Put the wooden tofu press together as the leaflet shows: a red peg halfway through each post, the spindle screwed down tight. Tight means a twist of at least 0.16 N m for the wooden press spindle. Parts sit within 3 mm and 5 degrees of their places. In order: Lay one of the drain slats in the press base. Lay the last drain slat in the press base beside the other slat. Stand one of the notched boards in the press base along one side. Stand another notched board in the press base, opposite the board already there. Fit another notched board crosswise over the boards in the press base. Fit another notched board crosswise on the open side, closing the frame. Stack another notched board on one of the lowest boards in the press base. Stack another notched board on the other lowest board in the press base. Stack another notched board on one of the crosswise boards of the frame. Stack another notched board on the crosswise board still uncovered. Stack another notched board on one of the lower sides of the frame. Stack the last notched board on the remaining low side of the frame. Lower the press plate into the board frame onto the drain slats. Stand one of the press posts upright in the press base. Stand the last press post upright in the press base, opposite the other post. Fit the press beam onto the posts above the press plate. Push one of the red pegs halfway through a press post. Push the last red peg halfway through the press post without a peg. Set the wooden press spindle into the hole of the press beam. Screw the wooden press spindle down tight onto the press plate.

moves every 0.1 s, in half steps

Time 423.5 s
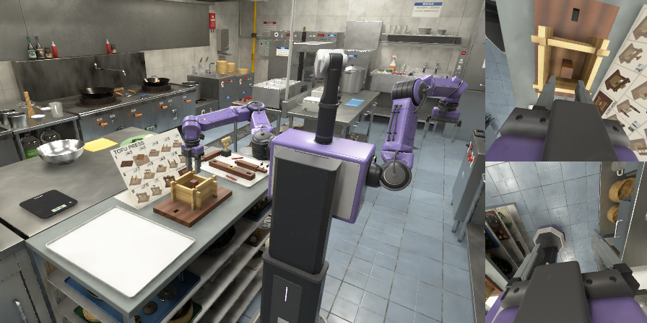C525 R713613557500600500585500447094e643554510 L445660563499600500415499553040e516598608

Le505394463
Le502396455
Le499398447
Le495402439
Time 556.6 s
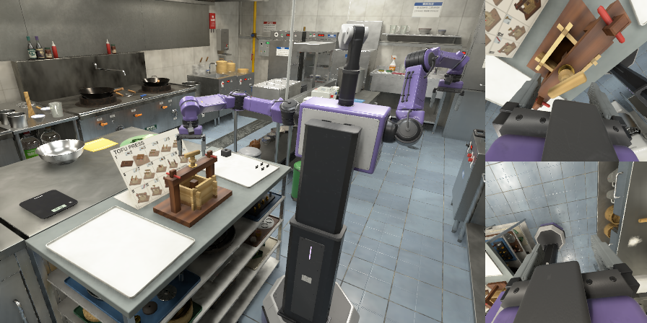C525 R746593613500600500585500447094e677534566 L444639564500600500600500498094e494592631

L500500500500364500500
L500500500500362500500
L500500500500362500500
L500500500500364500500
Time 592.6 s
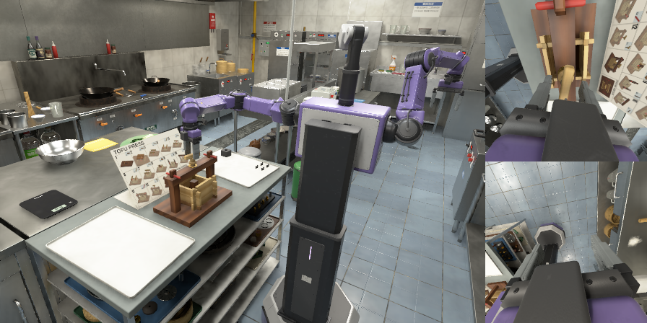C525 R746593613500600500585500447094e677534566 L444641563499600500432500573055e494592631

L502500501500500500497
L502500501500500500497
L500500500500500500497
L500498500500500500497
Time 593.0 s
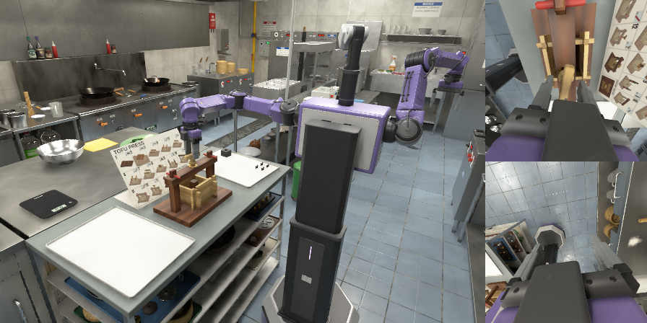C525 R746593613500600500585500447094e677534566 L444641563499600500432500573047e494591631

L500498500500500500497
L501500498500500500497
L500500500500500500497
L500500500500500500497
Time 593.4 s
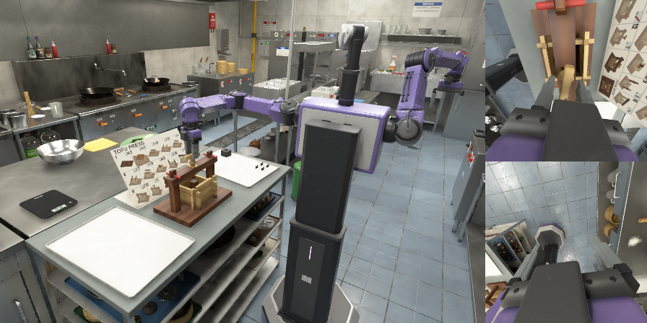C525 R746593613500600500585500447094e677534566 L444641563499600500431500573041e494592631

L500500500500500500497
L500500500500500500497
L500500500500500500497
L500500500500500500497
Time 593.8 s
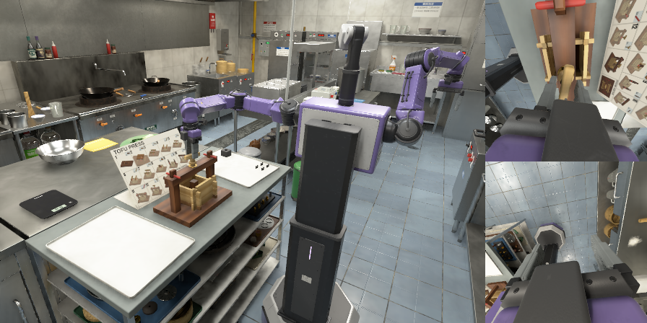C525 R746593613500600500585500447094e677534566 L444641563499600500432500573035e494592631

L500500500500500500497
L500500500500500500497
L501500498500500500497
L501500498500500500497
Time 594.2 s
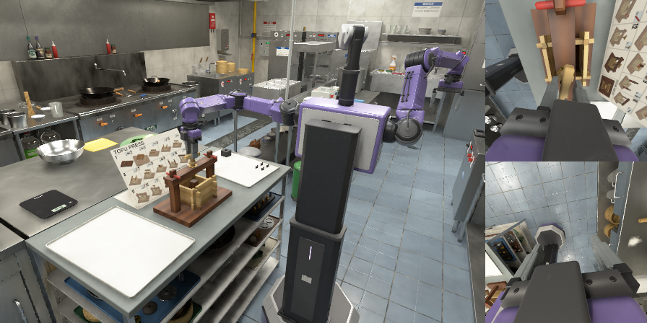C525 R746593613500600500585500447094e677534566 L444641563499600499432500573029e494592631

L501500498500500500497
L500500500500500500497
L500500500500500500497
L500500500500500500497
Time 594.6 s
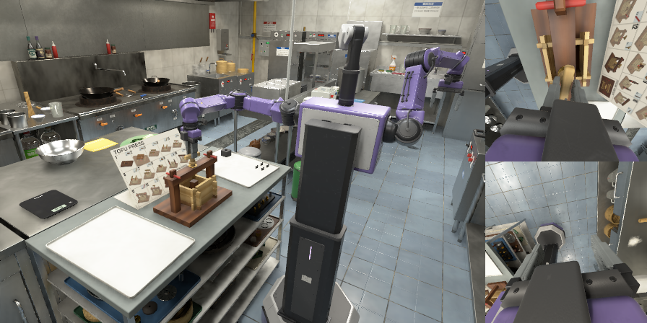C525 R746593613500600500585500447094e677534566 L444641563499600499432500573023e494592631

L500498500500500500497
L500498500500500500497
L500500500500500500497
L500500500500502500497
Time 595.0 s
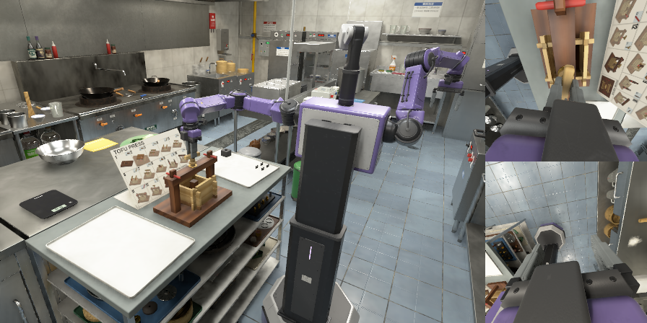C525 R746593613500600500585500447094e677534566 L444640563499600499432500573018e494592631

L500500500500518500497
L500500500500540500497
L500500500500572500500
L500500500500598500500
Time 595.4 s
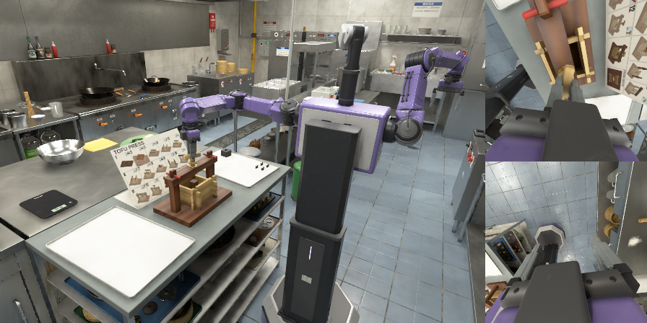C525 R746593613500600500585500447094e677534566 L444641563499600500455500589017e494592631

L500500500500618500497
L501500498500630500500
L501500498500636500500
L501502498500638500500
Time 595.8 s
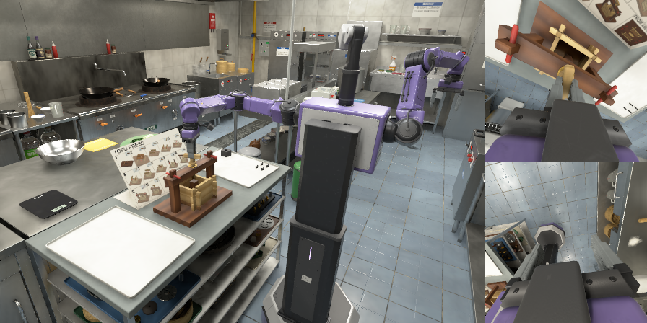C525 R746593613500600500585500447094e677534566 L444641563499600500531500595017e494592631

L500502500498636499500
L500502500498636499500
L500502500498636499500
L501502498498638499500
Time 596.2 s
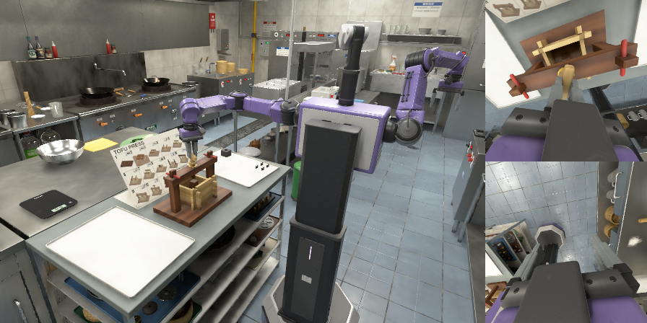C525 R746593613500600500585500447094e677534566 L444641564500600500587500550017e494593631

L501502498498638499500
L501502498498638499500
L499502497498628499500
L499502497500614500500
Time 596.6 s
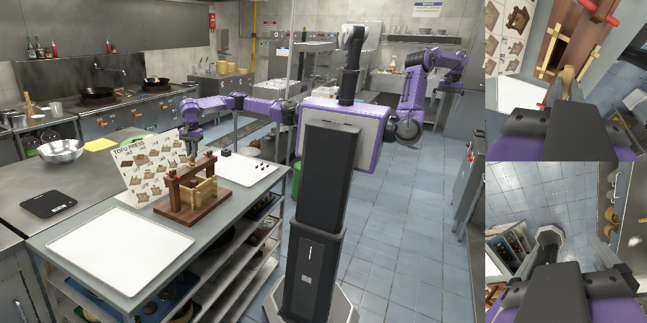C525 R747593613500600500585500447094e677534566 L445641564500600500592500461017e494593631

L499502497500592500500
L500502500500572500500
L500502500498546499500
hold
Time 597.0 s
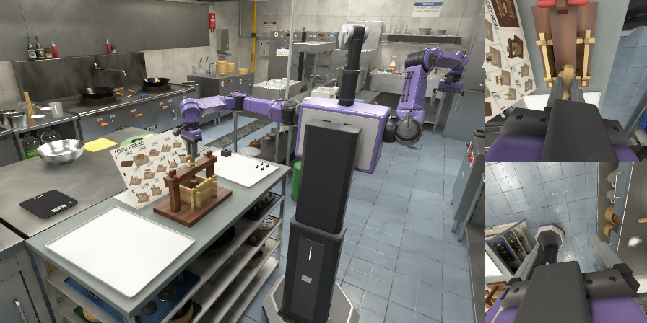C525 R747593613500600500585500447094e677534566 L445641564500600500569500428017e494593631

hold
hold
L499500497500500500540
L499500497500500500540
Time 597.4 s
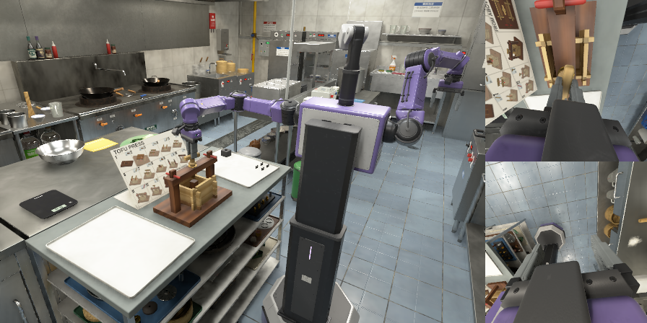C525 R746593613500600500585500447094e677534566 L445641564500600500568500427017e494593631

L498502499500500500540
L500500500500500500540
L500500500500500500537
hold
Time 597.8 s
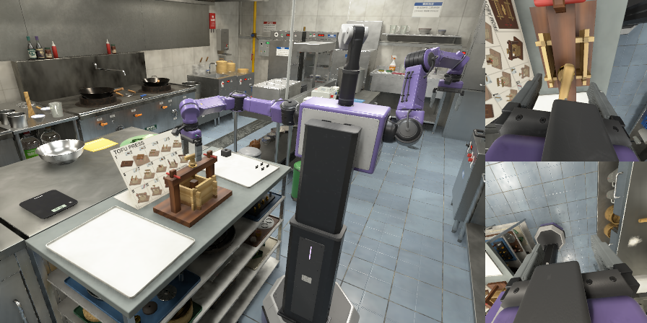C525 R746593613500600500585500447094e677534566 L445641563500600500568500427094e494593631

hold
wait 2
L500500500500484500500
L502500501500460500500
L502500501500428500500
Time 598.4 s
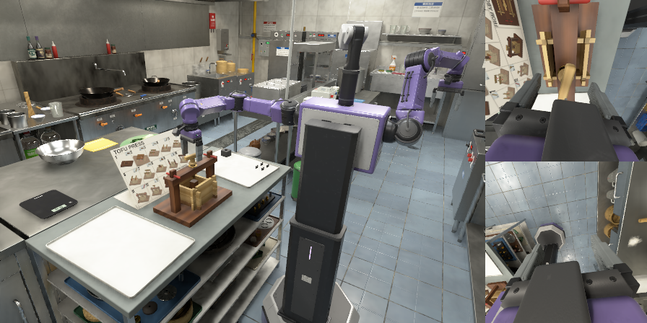C525 R746593613500600500585500447094e677534566 L445641563500600500572500430094e494593630

L500498500500400500500
L500498500500380500500
L500500500500370500500e502494501
L500500500500366500500e501492503
